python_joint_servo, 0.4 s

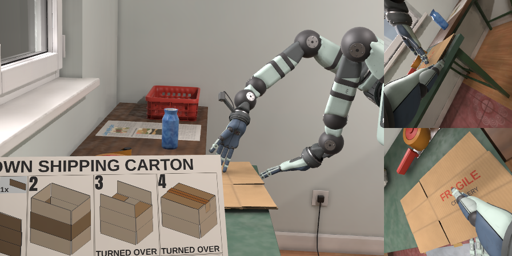R joints 124 5 12 82 -28 -18 97, 613 1 858, 10 97 -21, 38 -23 -90, 24, tips 47 87 63, 22 120 81, 5 127 88, -14 120 83. L joints 130 -8 28 127 14 40 -4, 437 17 741, 12 -5 -99, -89 43 -13, 25, tips 47 -87 63, 22 -121 81, 5 -128 87, -13 -120 84. Torso joints 584. Base. Camera 867 1610 1274, -9 -97 -22, -100 8 4
right.servo_j([2.160, 0.084, 0.208, 1.426, -0.496, -0.315, 1.699])
right.gripper.move(0.024)
right.move_thumb(0.047, 0.087, 0.063)
right.move_index(0.022, 0.120, 0.081)
right.move_middle(0.005, 0.127, 0.088)
right.move_ring(-0.014, 0.120, 0.083)
left.servo_j([2.273, -0.136, 0.492, 2.219, 0.250, 0.698, -0.063])
left.gripper.move(0.025)
left.move_thumb(0.047, -0.087, 0.063)
left.move_index(0.022, -0.121, 0.081)
left.move_middle(0.005, -0.128, 0.087)
left.move_ring(-0.013, -0.120, 0.084)
torso.move(0.584)
base.move(0.000, 0.000, 0.000)

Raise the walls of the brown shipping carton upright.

right.servo_j([2.131, 0.095, 0.215, 1.413, -0.509, -0.321, 1.699])
right.gripper.move(0.026)
right.move_thumb(0.047, 0.087, 0.062)
right.move_middle(-0.001, 0.132, 0.081)
right.move_ring(-0.017, 0.123, 0.079)
left.servo_j([2.304, -0.113, 0.493, 2.214, 0.233, 0.667, -0.085])
left.gripper.move(0.024)
left.move_index(0.023, -0.120, 0.081)
left.move_middle(0.002, -0.128, 0.086)
left.move_ring(-0.017, -0.123, 0.080)
